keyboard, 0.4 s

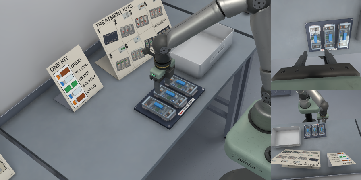R 47 1131 1101, 0 100 0, 62 0 78, 60. Camera 1312, -4 72 69, 100 6 0

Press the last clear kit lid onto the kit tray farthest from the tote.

esc
